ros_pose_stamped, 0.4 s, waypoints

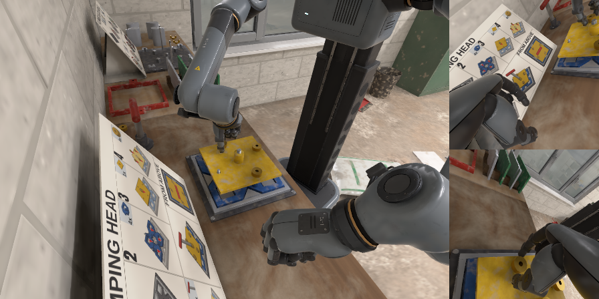R 533 -6 861, 0 1 -100, -84 -55 0, 17, tips 17 23 123, 26 70 125, 6 43 75, -13 40 67. L 687 328 915, 0 0 -100, -57 82 0, 24, tips 17 -19 124, 26 -74 125, 6 -44 75, -13 -41 66. Camera 907 402 1324, -51 -55 -66, -75 66 2
right_pose: {position: {x: 0.5330, y: -0.0056, z: 0.8613}, orientation: {x: -0.880, y: 0.475, z: 0.003, w: 0.001}}
right_gripper: {position: 0.0173}
right_thumb: {thumb_x: 0.0171, thumb_y: 0.0228, thumb_z: 0.1232}
right_index: {index_x: 0.0256, index_y: 0.0699, index_z: 0.1250}
right_middle: {middle_x: 0.0056, middle_y: 0.0435, middle_z: 0.0747}
right_ring: {ring_x: -0.0131, ring_y: 0.0403, ring_z: 0.0668}
left_pose: {position: {x: 0.6867, y: 0.3276, z: 0.9147}, orientation: {x: 0.299, y: -0.954, z: 0.000, w: 0.001}}
left_gripper: {position: 0.0237}
left_thumb: {thumb_x: 0.0167, thumb_y: -0.0186, thumb_z: 0.1236}
left_index: {index_x: 0.0260, index_y: -0.0737, index_z: 0.1246}
left_middle: {middle_x: 0.0056, middle_y: -0.0437, middle_z: 0.0747}
left_ring: {ring_x: -0.0131, ring_y: -0.0405, ring_z: 0.0663}

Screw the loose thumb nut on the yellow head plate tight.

right_pose: {position: {x: 0.5327, y: -0.0069, z: 0.8621}, orientation: {x: -0.950, y: 0.314, z: 0.002, w: 0.001}}
right_gripper: {position: 0.0176}
right_thumb: {thumb_x: 0.0171, thumb_y: 0.0229, thumb_z: 0.1232}
right_index: {index_x: 0.0255, index_y: 0.0698, index_z: 0.1250}
right_middle: {middle_x: 0.0056, middle_y: 0.0435, middle_z: 0.0748}
right_ring: {ring_x: -0.0132, ring_y: 0.0402, ring_z: 0.0665}
left_pose: {position: {x: 0.6865, y: 0.3268, z: 0.9146}, orientation: {x: 0.299, y: -0.954, z: -0.001, w: 0.001}}
left_gripper: {position: 0.0240}
left_thumb: {thumb_x: 0.0166, thumb_y: -0.0188, thumb_z: 0.1236}
left_index: {index_x: 0.0257, index_y: -0.0736, index_z: 0.1246}
left_middle: {middle_x: 0.0056, middle_y: -0.0437, middle_z: 0.0748}
left_ring: {ring_x: -0.0133, ring_y: -0.0405, ring_z: 0.0664}
